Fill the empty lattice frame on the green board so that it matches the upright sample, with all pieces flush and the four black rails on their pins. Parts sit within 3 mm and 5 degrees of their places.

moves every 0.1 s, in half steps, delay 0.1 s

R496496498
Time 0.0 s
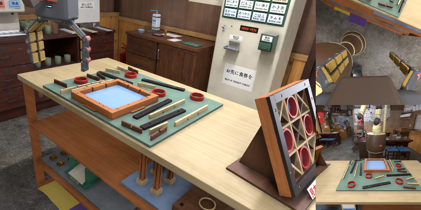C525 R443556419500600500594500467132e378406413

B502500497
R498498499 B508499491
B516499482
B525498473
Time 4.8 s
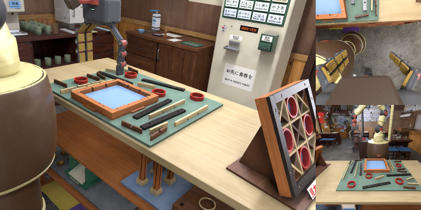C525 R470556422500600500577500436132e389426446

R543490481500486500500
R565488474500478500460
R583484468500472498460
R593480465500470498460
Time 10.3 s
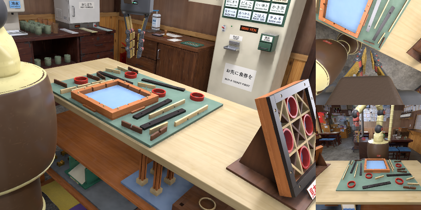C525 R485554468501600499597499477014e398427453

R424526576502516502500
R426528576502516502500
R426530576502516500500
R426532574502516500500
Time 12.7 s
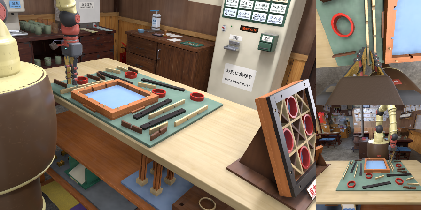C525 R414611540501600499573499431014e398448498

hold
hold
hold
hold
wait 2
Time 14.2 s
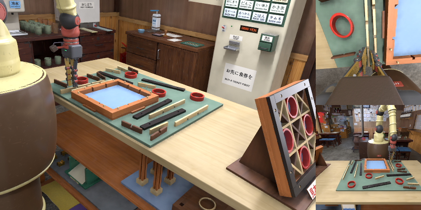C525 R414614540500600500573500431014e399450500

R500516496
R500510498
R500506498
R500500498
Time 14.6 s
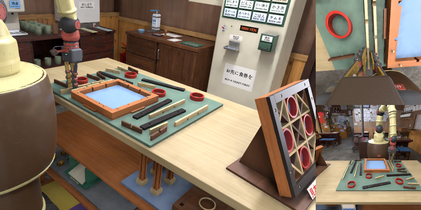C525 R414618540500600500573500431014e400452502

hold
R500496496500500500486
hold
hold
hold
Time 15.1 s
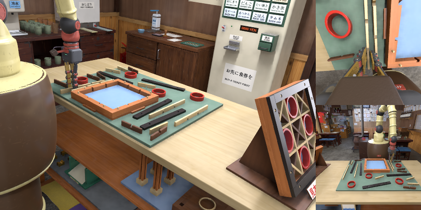C525 R414618540500600500573500431012e400452502

hold
hold
hold
hold
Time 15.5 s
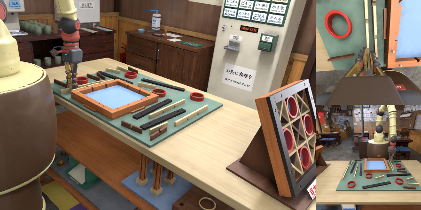C525 R414618540500600500573500431007e400452502

hold
hold
R500484498e496494490
R500468498502502500500e493484480
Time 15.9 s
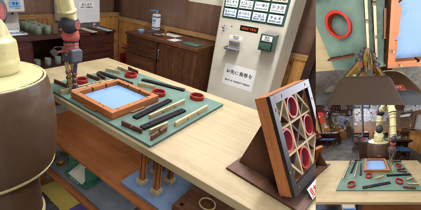C525 R414617540500600500573500431007e399452501

R504446498502506500500e489472466
R512436496500512500500
R526446499498522502500
R536466499498532502500
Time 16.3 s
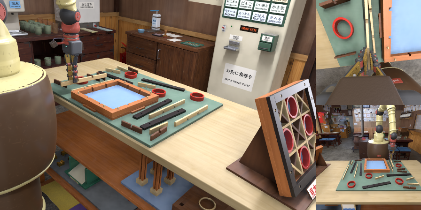C525 R417606539500600501566501425007e398445493

R542482499498538500500
R544490497500540498500
R542494495500540498500
R542496495500540500500
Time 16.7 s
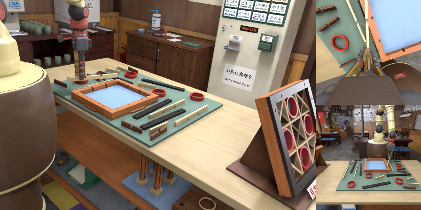C525 R426604540500600500543500410007e401445492

R542496497500538500500
R542496499500538500500
R542496497500538498500
R542498497500540498500
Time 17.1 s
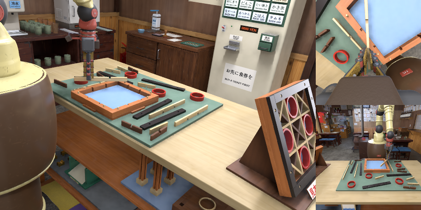C525 R436604540500600500513500401007e406446492

R542498497500540498500
R542496497500538500500
R542496497500538500500
R540498495500540500500
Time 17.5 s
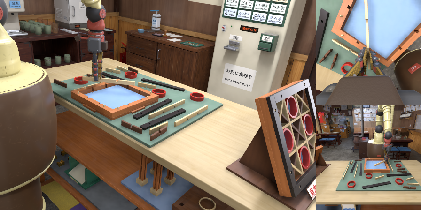C525 R444604540499600500488500401007e410447493

R540498497500540500500
R542496497500538498500
R542496497500538498500
R542498497500538500500
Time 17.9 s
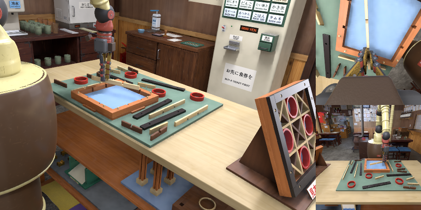C525 R452604540500600500460500408007e415448493

R538498497500536500500
R534502497500532500500
R530504499500528498500
R522512497500522498500
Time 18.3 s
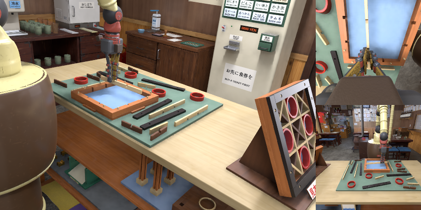C525 R460605540499600500440500420007e419450494

R512516496500512498500
R504516498
R500508498
hold
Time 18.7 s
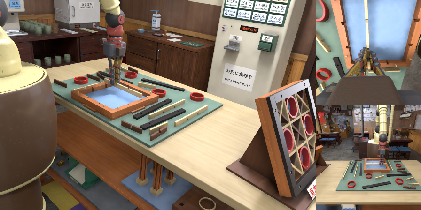C525 R461608540500600500435500424007e421453496

hold
hold
hold
hold
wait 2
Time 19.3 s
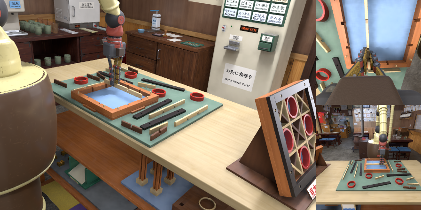C525 R461608540500600500435500424007e421453495

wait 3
R500502496500502500500
R500506494
R500506494
R500504498
R500504498
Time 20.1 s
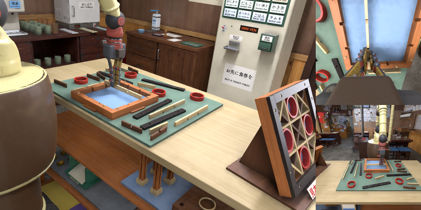C525 R461610539500600500435500424007e422454496

R500504498
hold
hold
hold
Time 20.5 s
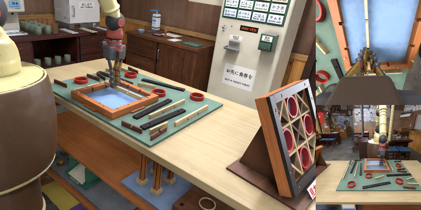C525 R461611539500600500435500424007e422454496

R500504498
R500512498
R498516498
R500514498
R500508498
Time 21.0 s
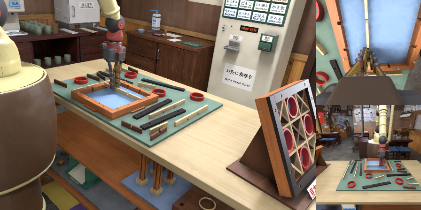C525 R461614539500600500435500424007e424456498

R500502496
hold
hold
hold
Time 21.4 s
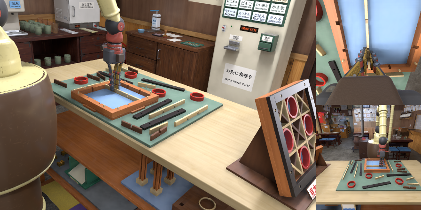C525 R461615539500600500435500424007e424457498

R500498498500500500514
R500498498500500500510
hold
hold
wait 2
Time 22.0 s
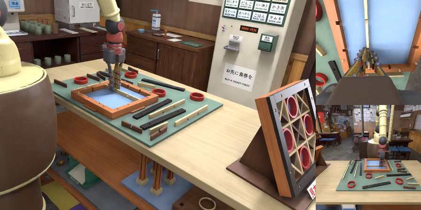C525 R461615539500600500435500424017e424457498

R500498498
hold
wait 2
R500484498
R498470498500498500500
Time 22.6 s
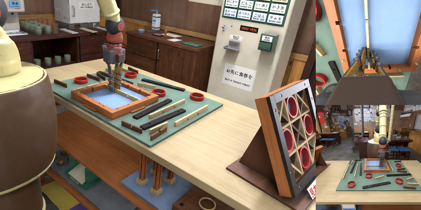C525 R461614539500600500435500424017e424456498

R492458500500490500500
R486456500500482500504
R478466501500472500500
R474478503500466500500
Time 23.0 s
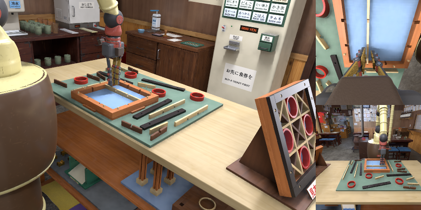C525 R459606540501600500444501417017e419451495

R472488503500462502500
R472492503500460502504
R472496501500460500497
R470496501500460500500
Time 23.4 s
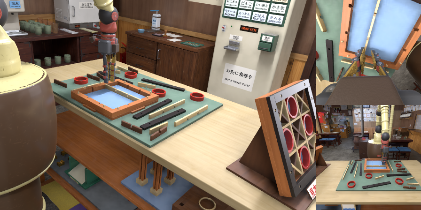C525 R453605541500600500470500405022e416449495

R470496501500462500500
R472496503500462500507
R472498503502460500500
R472498503502460502500
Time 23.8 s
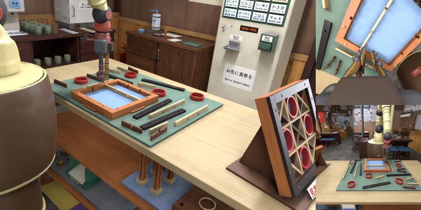C525 R447605542501600500498500400018e412448495

R472496501500462502500
R472496503500462500500
R472496503500462500500
R470498503500460500500
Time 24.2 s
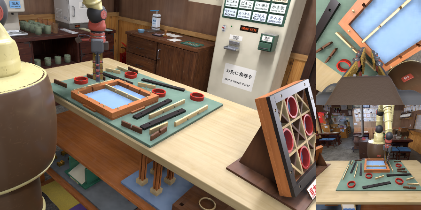C525 R441605543501600500526500403018e409448495

R472496503500460500500
R472498501502462502500
R472498501502462502500
R472498501500462500500
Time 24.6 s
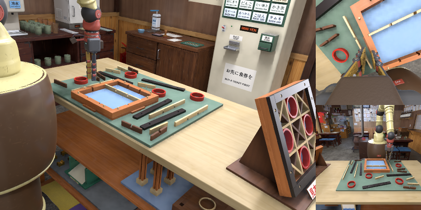C525 R435605544500600501552500415018e406447496

R474498503500464500500
R476502503500466500500
R480506501500472502500
R484508500500478502500
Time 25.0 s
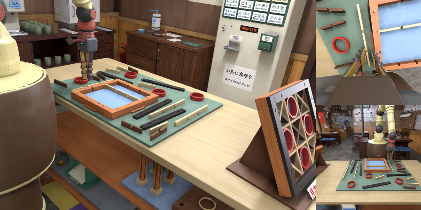C525 R430606545500600500571500430019e404447497

R490510498502486500500
R494512498502492500500
R496508498
R500504498
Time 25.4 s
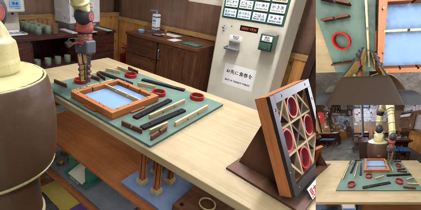C525 R428609545500600501576500435018e404449498

hold
hold
hold
R504496502
R508498506
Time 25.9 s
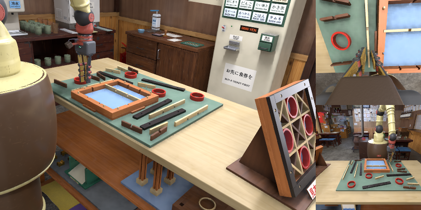C525 R428609545500600501576501435018e405449499

R516502514
R520506519
R521510521
R518516518
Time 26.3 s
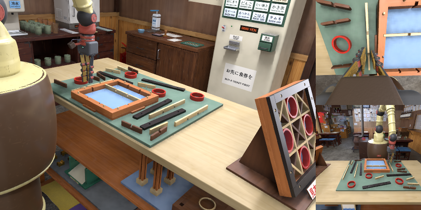C525 R432611549500600501576501435019e407452502

R510520510
R504522502
R500520496
R500516496
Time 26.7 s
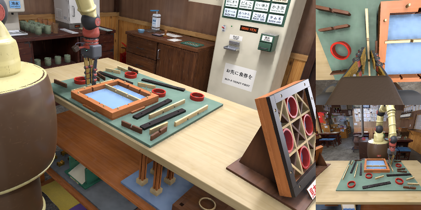C525 R433615551500600501576500435018e409455505

R500510498
R500504500
R500500498
hold
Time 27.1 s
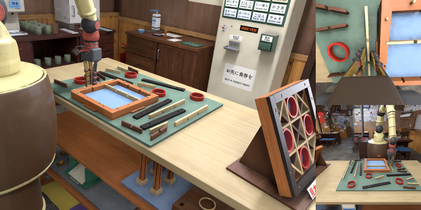C525 R433618551500600501576500435018e410457507

R500496496500500500482
hold
hold
R500498498
hold
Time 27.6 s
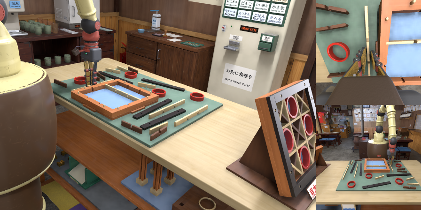C525 R433618551500600501576500435008e410457507

hold
hold
hold
hold
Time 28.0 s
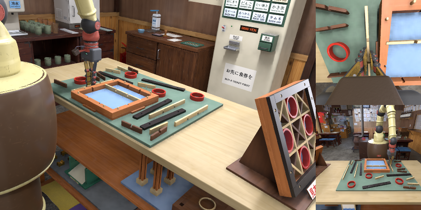C525 R433618551500600501576500435007e410457507

hold
R500484498
R500468496
R504446492500494500500
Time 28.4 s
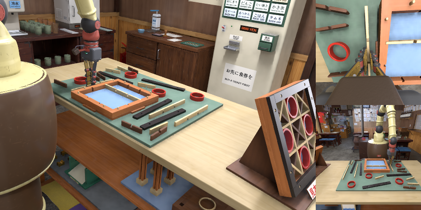C525 R433615551500600501576500435007e409455505

R508434486500488500500
R515446476500476500500
R521466469500466500500
R525484465498460500500
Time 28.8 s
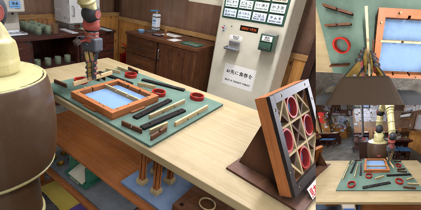C525 R436605547500600501585501448007e407448497

R525490469498460500500
R523496465498460500500
R523496465500460500500
R523496463500460500500
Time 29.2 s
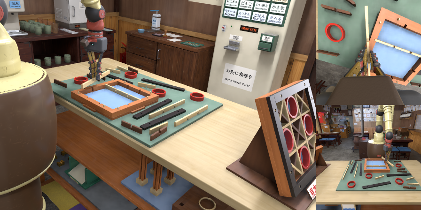C525 R441604540499600501597501475007e410447494

R525496465500460500500
R525498465500460498500
R525498465500460498500
R523498465500460500500
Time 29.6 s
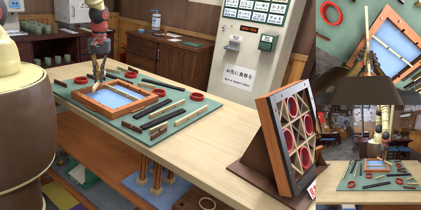C525 R447604534500600501600500504007e412446490

R523496465500460500500
R523496465500460500500
R523496465500460498500
R523498465498460498500
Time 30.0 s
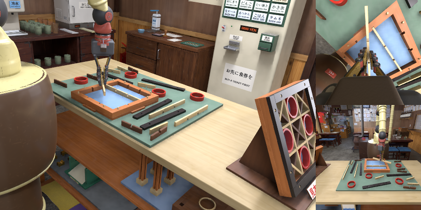C525 R451604527499600501595500533007e415446487

R523498465498460500500
R523498465500460500500
R525496465500460500500
R521498467500462498500
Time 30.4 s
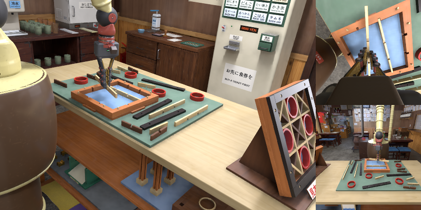C525 R457604519499600500579501561007e417445483

R519500468500466498500
R515506472500472500500
R513512480498478500500
R508516488498486500500
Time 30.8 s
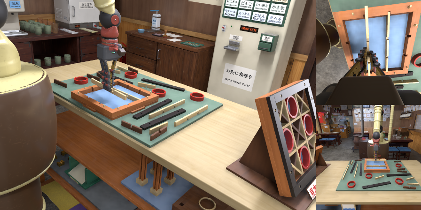C525 R460606515499600500567501574007e420446482

R504516494
R500510498
hold
hold
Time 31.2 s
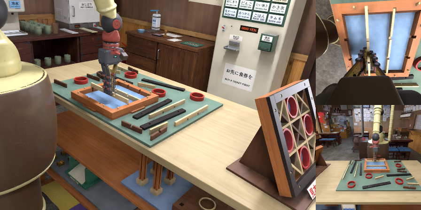C525 R461609514499600499565501576007e422448483

hold
hold
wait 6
R498500498
R500504498502500498500
